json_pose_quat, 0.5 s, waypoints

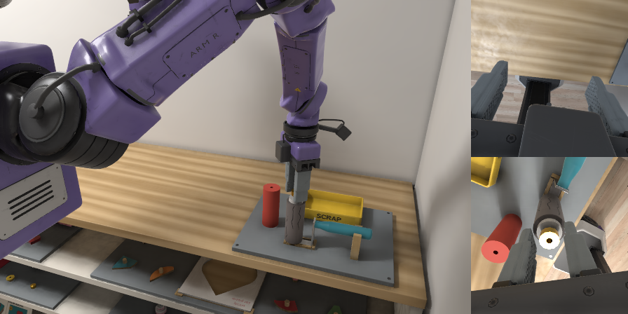R 459 -416 133, 0 0 -100, -78 -62 0, 35. L 599 16 379, 0 0 -100, 0 -100 0, 94. Base. Camera -238 -583 537, 83 37 -42, 40 -92 -1
{"right": {"position": [0.459, -0.416, 0.133], "rotation": [0.000, -0.901, 0.434, 0.000], "gripper": 0.035}, "left": {"position": [0.599, 0.016, 0.379], "rotation": [0.000, -1.000, 0.000, 0.000], "gripper": 0.094}, "base": [0.000, 0.000, 0.000]}

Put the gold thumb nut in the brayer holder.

{"right": {"rotation": [0.001, -0.463, 0.886, 0.000]}, "left": {"position": [0.599, 0.015, 0.380]}}
